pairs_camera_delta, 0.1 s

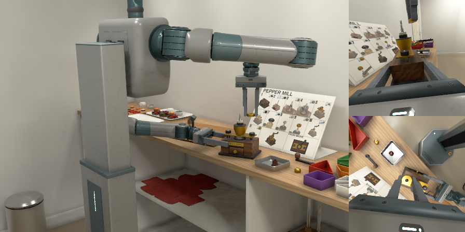R 336 -12 1804, 4 98 22, -96 -3 28, 35. L 263 118 1934, 87 16 -46, -48 21 -85, 100. Base. Camera 607, -3 -97 -22

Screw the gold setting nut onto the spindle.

R: position x=-20 y=-21 z=+36 rotation rx=-0.4 ry=-9.8 rz=-2.1 grip=-17 | L: position x=+1 y=+0 z=+1 rotation rx=+0.0 ry=-0.6 rz=+0.0 grip=-10 | base forward=+0 left=+0 turn_left=+0.0
